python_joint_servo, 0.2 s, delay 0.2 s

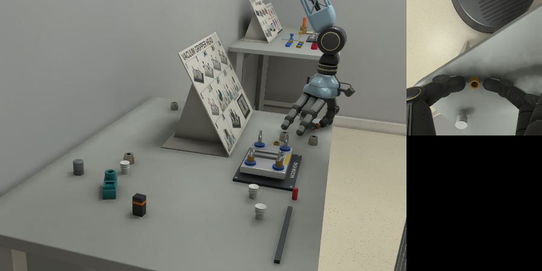R joints 32 89 -18 117 -40 -32 -60, 272 -293 5, 2 4 -100, 45 89 4, 28, tips 0 -27 158, 30 125 157, 0 25 160, -30 124 157. Torso joints 909. Base. Camera 49 1141 488, 37 -86 -35, -91 -41 5
arm.servo_j([0.565, 1.559, -0.311, 2.035, -0.702, -0.562, -1.052])
arm.gripper.move(0.028)
arm.move_thumb(0.000, -0.027, 0.158)
arm.move_index(0.030, 0.125, 0.157)
arm.move_middle(0.000, 0.025, 0.160)
arm.move_ring(-0.030, 0.124, 0.157)
torso.move(0.909)
base.move(0.000, 0.000, 0.000)

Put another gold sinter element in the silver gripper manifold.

arm.servo_j([0.563, 1.562, -0.310, 2.033, -0.699, -0.562, -1.051])
arm.gripper.move(0.015)
arm.move_thumb(0.000, -0.022, 0.158)
arm.move_index(0.030, 0.125, 0.156)
arm.move_middle(0.000, 0.016, 0.160)
arm.move_ring(-0.030, 0.125, 0.157)
